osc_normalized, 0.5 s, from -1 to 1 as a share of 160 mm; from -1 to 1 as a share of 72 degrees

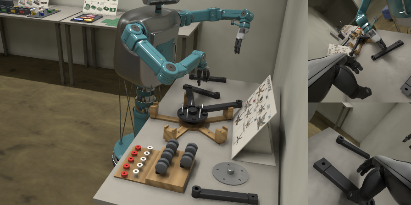R 355 104 77, 0 0 -100, 2 100 0, 60, tips 15 9 125, 24 84 126, 6 84 126. L 466 345 241, 1 0 -100, -26 97 0, 54, tips 16 -12 125, 24 -81 126, 6 -81 126. Base. Camera 1232 -1697 941, -50 73 -46, 82 57 2

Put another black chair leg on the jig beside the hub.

[0.008, 0.019, -0.360, 0.000, 0.000, 0.000, -0.25, 0.000, 0.000, 0.000, 0.000, 0.000, 0.000, 0.000, 0.000, 0.000, 0.000, 0.000, 0.000, 0.000, 0.000, 0.000, -0.14, 0.000, 0.000, 0.000, 0.000, 0.000, 0.000, 0.000, 0.000, 0.000, 0.000, 0.000, 0.000]
